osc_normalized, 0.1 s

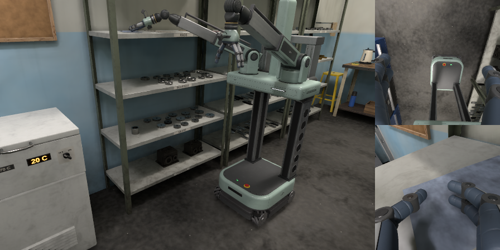R 734 -665 1384, 74 -56 -38, -62 -78 -5, 30, tips 0 -24 145, 12 22 147, -12 24 146. L 683 169 1261, 0 0 -100, 0 -100 0, 126, tips 0 75 145, 12 -74 147, -12 -74 147. Camera 1621 976 1442, -60 -70 -38, -77 64 2

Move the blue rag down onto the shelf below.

[-0.041, 0.077, -0.002, 0.000, 0.000, 0.000, 0.53, 0.000, 0.000, 0.000, 0.000, 0.000, 0.000, 0.000, 0.000, 0.000, 0.000, 0.000, 0.000, 0.000, 0.000, 0.000, -1.00, 0.000, 0.000, 0.000, 0.000, 0.000, 0.000, 0.000, 0.000, 0.000]
